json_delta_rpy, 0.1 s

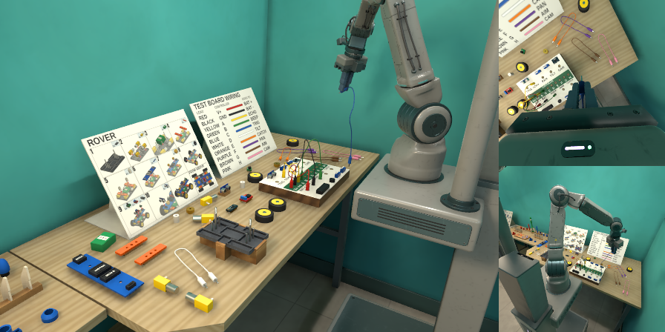R 383 -271 334, 21 -12 -97, -47 -88 0, 10. Base. Camera -73 1168 609, 47 -80 -38, -85 -52 2

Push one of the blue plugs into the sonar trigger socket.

{"arm": {"position": {"x": 2.4, "y": 5.3, "z": 4.4}, "rotation": {"roll": 0.2, "pitch": 0.8, "yaw": 4.1}, "grip": 0.00}}
